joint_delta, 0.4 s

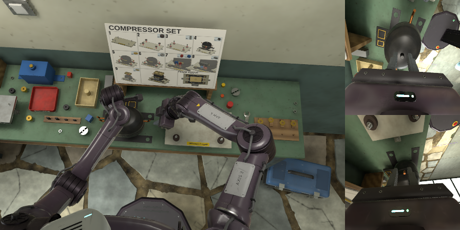R joints 79 26 -116 75 -34 14 58, 533 -42 132, 3 47 -88, -100 8 1, 26. L joints 25 -1 -30 76 55 -104 75, 531 102 163, -1 0 -100, -98 -18 1, 27. Torso joints 939. Base. Camera 147 -127 1339, 32 2 -95, 6 -100 0

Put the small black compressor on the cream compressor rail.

R499463489472516529481503 L500501499501500498501500 B500500500
